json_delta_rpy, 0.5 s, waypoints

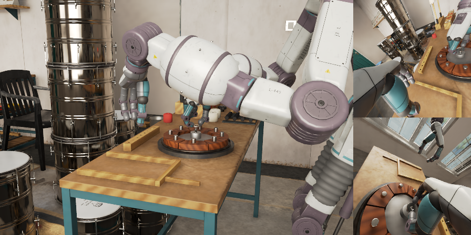R 474 96 78, 7 -4 -100, 50 87 0, 13, tips 24 34 133, 26 81 135, 9 55 82. L 571 386 165, 0 0 -100, -76 64 0, 57, tips 21 -19 153, 34 -96 155, 9 -97 155. Camera 103 1283 390, 34 -91 -22, -94 -35 1

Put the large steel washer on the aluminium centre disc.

{"right": {"position": {"x": 0.2, "y": 0.4, "z": -3.9}, "rotation": {"roll": 0.1, "pitch": -0.2, "yaw": 0.0}, "grip": 0.00, "thumb": {"thumb_x": 0.0, "thumb_y": 2.0, "thumb_z": -1.0}, "index": {"index_x": 0.2, "index_y": -3.4, "index_z": -1.3}, "middle": {"middle_x": 0.0, "middle_y": 1.0, "middle_z": -1.0}}, "left": {"position": {"x": -0.2, "y": -0.3, "z": 0.0}, "thumb": {"thumb_x": -0.1, "thumb_y": 0.7, "thumb_z": 0.0}, "index": {"index_x": 0.0, "index_y": 0.1, "index_z": 0.0}, "middle": {"middle_x": 0.0, "middle_y": -0.1, "middle_z": 0.0}}}
